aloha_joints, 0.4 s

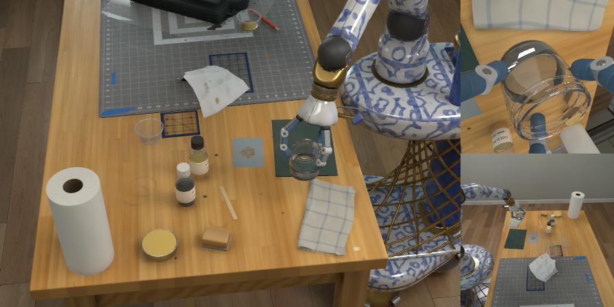R joints -55 21 -6 100 3 36 0, 412 425 128, 26 31 -92, 61 68 40, 67, tips 0 -38 145, 37 22 144, -38 22 145. Torso joints 526. Camera 700 1675 1353, -6 -72 -69, -99 11 -3
[-0.963, 0.361, -0.101, 1.737, 0.051, 0.631, -0.005, 0.47, 0.000, -0.038, 0.145, 0.037, 0.022, 0.144, -0.038, 0.022, 0.145, 0.526]

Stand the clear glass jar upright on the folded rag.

[-1.027, 0.492, -0.033, 1.644, 0.036, 0.586, -0.016, 0.37, 0.000, -0.024, 0.140, 0.005, 0.011, 0.133, -0.005, 0.010, 0.133, 0.526]
